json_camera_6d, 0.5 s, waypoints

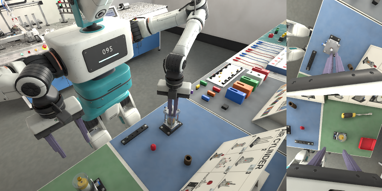R -224 164 530, 7 76 65, -76 46 -46, 71. L 134 80 741, 8 76 64, 95 13 -27, 9. Base. Camera 684, -7 -76 -65
{"right": {"position": [-0.224, 0.164, 0.530], "rotation": [0.645, 0.461, -0.610, -0.761, 0.459, -0.458], "gripper": 0.071}, "left": {"position": [0.134, 0.080, 0.741], "rotation": [0.290, -0.634, 0.717, 0.954, 0.131, -0.270], "gripper": 0.009}, "base": [0.000, 0.000, 0.000]}

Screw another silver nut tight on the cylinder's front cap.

{"right": {"position": [-0.225, 0.163, 0.530], "rotation": [0.648, 0.460, -0.608, -0.759, 0.461, -0.460], "gripper": 0.071}, "left": {"position": [0.134, 0.080, 0.741], "rotation": [0.990, -0.131, 0.052, 0.124, 0.632, -0.765], "gripper": 0.000}, "base": [0.000, 0.000, -0.001]}
